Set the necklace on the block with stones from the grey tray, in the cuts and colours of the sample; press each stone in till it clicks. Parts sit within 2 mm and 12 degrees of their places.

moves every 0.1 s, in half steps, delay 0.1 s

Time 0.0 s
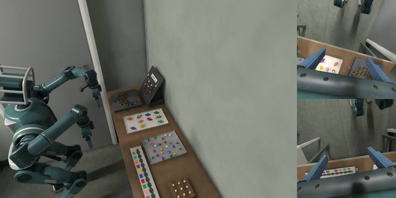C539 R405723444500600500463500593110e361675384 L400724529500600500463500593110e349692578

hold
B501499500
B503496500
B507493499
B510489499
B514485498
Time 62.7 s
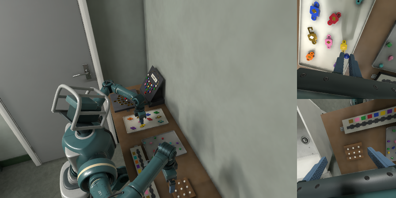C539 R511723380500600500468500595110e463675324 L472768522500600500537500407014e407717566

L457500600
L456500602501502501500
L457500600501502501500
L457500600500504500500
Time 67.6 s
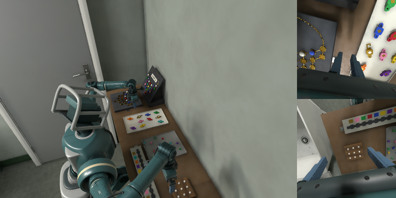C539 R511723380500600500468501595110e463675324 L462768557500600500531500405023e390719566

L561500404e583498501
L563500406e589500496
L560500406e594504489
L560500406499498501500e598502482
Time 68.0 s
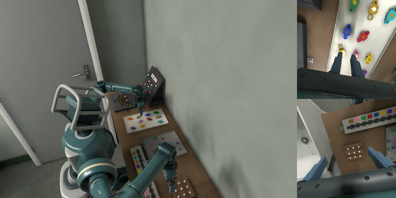C539 R511724380500600500468501595110e463675324 L475768538500600501532501405023e408719565

L563500403
L563500406
L563500403
L561500404
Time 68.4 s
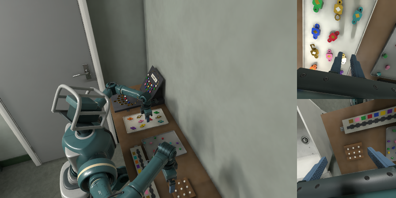C539 R511723380500600500468501595110e463675324 L488768518499600500533501406023e429720559

L561500404
L563500406499498499500
L563500403
L561502404
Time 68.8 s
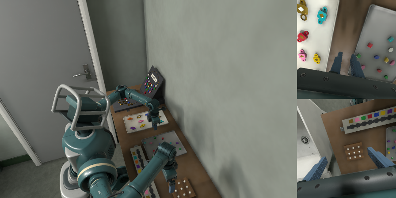C539 R511723380500600499468501595110e463675324 L499768500499600500533500406023e444720550

L561504407
L560510409
L554512417501498499500
L540514438
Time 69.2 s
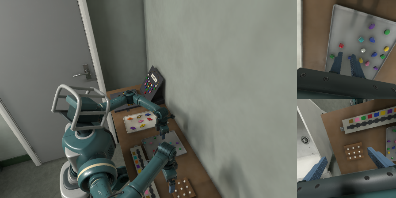C539 R511723380500600499468501595110e463675324 L512769481500600500534500406023e459720534

L525510463
L512508483499500499500
hold
hold
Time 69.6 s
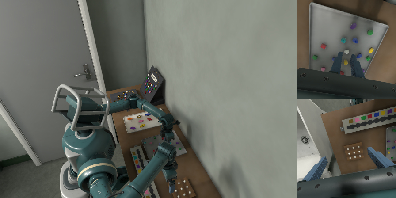C539 R511723380500600500468501595110e463675324 L518771471500600501535501406023e465721524

hold
hold
L500504500500490500500
L500510500500478500500
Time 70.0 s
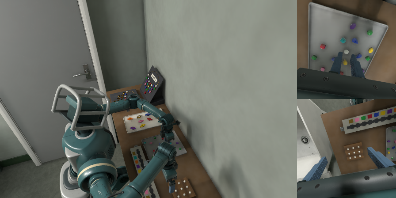C539 R511723380500600500468500595110e463675324 L518771471500600500535500406023e465721524

L499516501500474500500
L499520501500476500500
L499526501500484500500
L500528500
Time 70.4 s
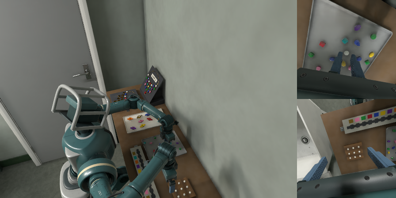C539 R511723380500600500468500595110e463675324 L518774471500600500549500413023e465723524

L500524500
L500516500
hold
L500502500
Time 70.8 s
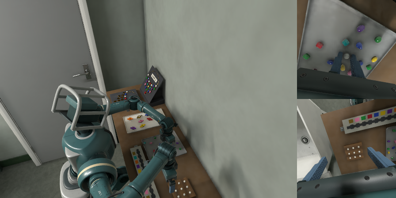C539 R511723380500600500468500595110e463675324 L518779471500600500552500414023e465725524

hold
hold
L500500500500500500477
hold
hold
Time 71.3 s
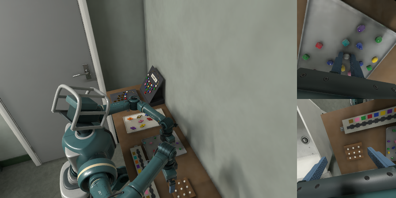C539 R511723380500600500468500595110e463675324 L518779471500600500552500414015e465725524

hold
L500492500
L500478500
L497464506
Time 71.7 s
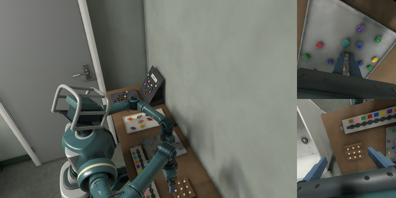C539 R511723380500600500468500595110e463675324 L518777471500600500552500414014e465724524

L488458517
L475460540500502500500
L460468568500504500500e461482564
L448480587499506501500e445488579
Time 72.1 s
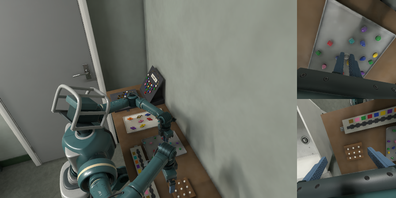C539 R511724380500600500468500595110e463675324 L514770477501600500551500414014e463721528

Re500496500 L442488596499506501500e432492583
L440496597501506501500
L439498601501506501500
L439500598500506503500
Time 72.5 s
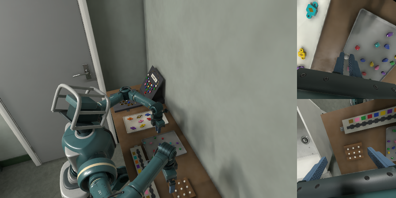C539 R511724380500600500468500595110e463674323 L501768499501600500547500411014e445720549

L439500601499506501500
L440500600500506500500
L440500597501506501500
L439500598501506501500
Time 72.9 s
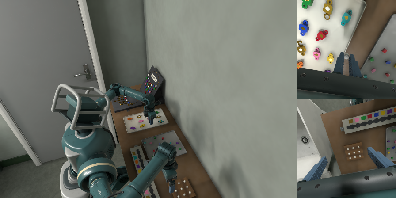C539 R511723380500600500468500595110e463674323 L490768518500600500543499410014e430720559

L440500600500506500500
L440500600500506500500
L440500597501506501500
L439502598501506501500
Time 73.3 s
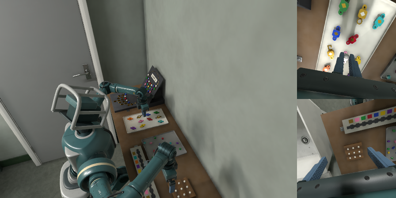C539 R511723380500600500468500595110e463674323 L477768538500600500539499408014e409720565

L440502600500506500500
L440500600500506500500
L439500601500506500500
L440500597501506499500
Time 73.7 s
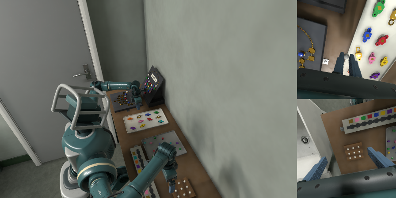C539 R511723380500600500468500595110e463674323 L464768559500600499535499406014e392719566

L443502594501506499500
L454502576501506501500
L467502553
L482500531
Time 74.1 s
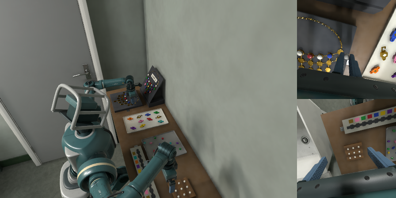C539 R511723380500600500468500595110e463674323 L454768577500600499531499405014e380718565

hold
hold
hold
L500512500
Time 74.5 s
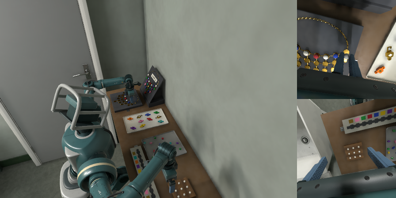C539 R511723380500600500468500595110e463674323 L452768579500600500531500405014e379718565

L500524500
L500526500
L500522500501500499500
L500518500
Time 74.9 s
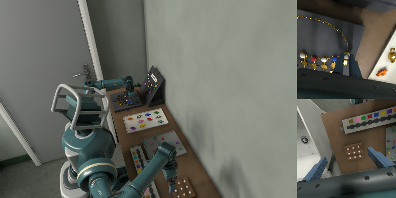C539 R511723380500600500468501595110e463674323 L452773579500600500531500405014e378718565

L500514500
L500512500
L500510500
L500510500
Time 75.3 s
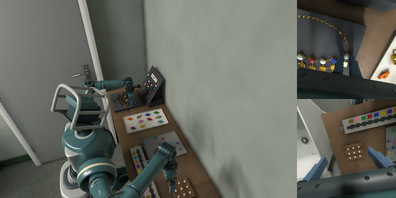C539 R511723380500600500468500595110e463674324 L452774579500600501531500405014e378718564

hold
hold
L500506500
L501500499
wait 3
L501502499
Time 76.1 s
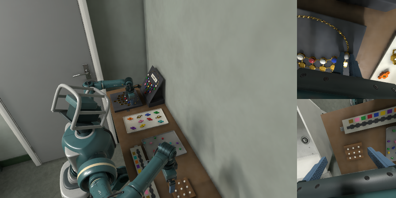C539 R511723380500600500468500595110e463674324 L452774579500600501531501405014e378718564

L501504499499500499514
L501504499499500499505
hold
hold
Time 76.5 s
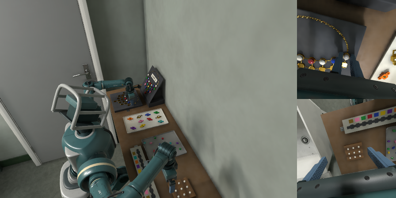C539 R511723380500600500468501595110e463674323 L452775579501600500531500405020e378718564

L499498499
L499484499
L500470497
L507468488500502500500
L515478472499506501504
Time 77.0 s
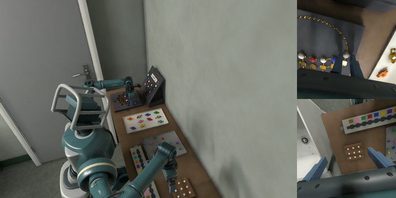C539 R511723380500600500468500595110e463674323 L452772579501600500531500405019e378718564

L529486446499510501500
L542492422500512500500
L550496407501514501500
L551498403501516501500
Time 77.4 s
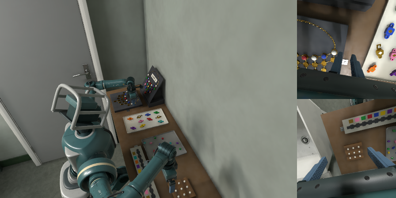C539 R511723380500600500468501595110e463674323 L458768569500600500525500403023e382718565

L553498398500518500500e565502508
L554500397499518499500e572498504
L554498397500516500500e582496500
L553500398499516501500
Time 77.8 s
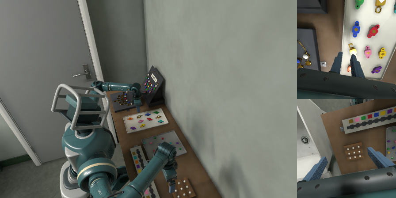C539 R511724380500600500468501595110e463675324 L470768545500600500511500401023e401719566

L553500401499516501500
L553500398499518499500
L553500398499518499500
L553500398500516500500
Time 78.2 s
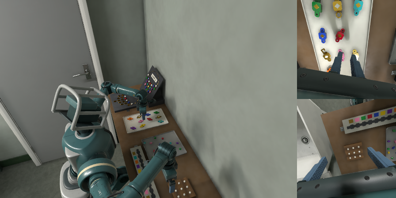C539 R511723380500600500468501595110e463675324 L480768527500600500501500400023e415720564

L556504399500516500500
L553506401500516500500
L551510403499516499500
L545512411499514499500e575498449
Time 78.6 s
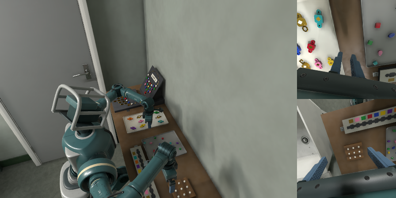C539 R511723380500600500468501595110e463675324 L492769503499600501488500401023e440721553

Re501502499 L536512433499512499500e554498458
L524510458
L511506482
L502506493500502500500
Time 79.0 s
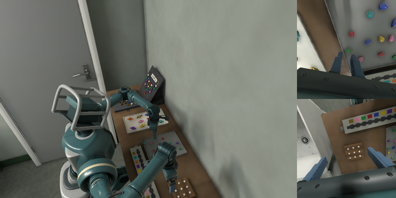C539 R511723380501600500468501595110e463675324 L499770491500600500481500402023e448721546

hold
hold
L499504501500498500500
L499510501500496500500
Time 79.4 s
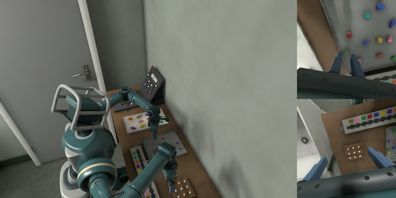C539 R511723380500600500468500595110e463675323 L499771490500600500480500402023e448721546

L497516500500494500500
L499520499500494500500
L500526500
L500526500
